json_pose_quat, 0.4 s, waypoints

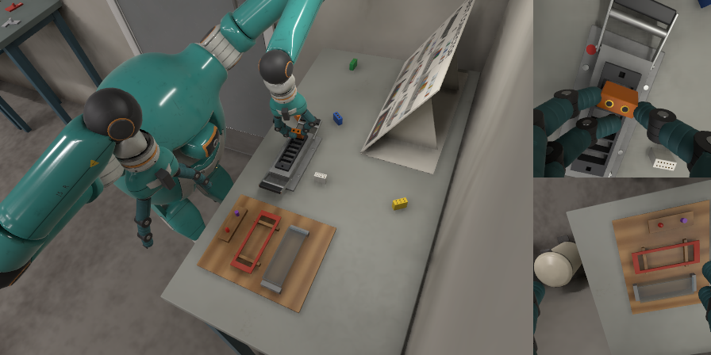R 373 -233 260, 0 0 -100, 0 100 0, 126, tips 0 -75 146, 12 74 147, -12 74 147. L 358 167 84, 2 16 -99, 90 42 9, 17, tips 0 18 145, 12 -24 147, -12 -8 143. Base. Camera 785 -373 793, -45 42 -79, 80 58 -15
{"right": {"position": [0.373, -0.233, 0.260], "rotation": [0.001, 0.000, -1.000, -0.001], "gripper": 0.126, "thumb": [0.000, -0.075, 0.146], "index": [0.012, 0.074, 0.147], "middle": [-0.012, 0.074, 0.147]}, "left": {"position": [0.358, 0.167, 0.084], "rotation": [0.034, -0.531, -0.843, -0.075], "gripper": 0.017, "thumb": [0.000, 0.018, 0.145], "index": [0.012, -0.024, 0.147], "middle": [-0.012, -0.008, 0.143]}, "base": [0.000, 0.000, 0.000]}

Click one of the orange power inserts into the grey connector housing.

{"left": {"position": [0.358, 0.166, 0.082], "rotation": [0.034, -0.532, -0.842, -0.075], "gripper": 0.001, "thumb": [0.000, 0.006, 0.139], "index": [0.012, -0.004, 0.140]}}
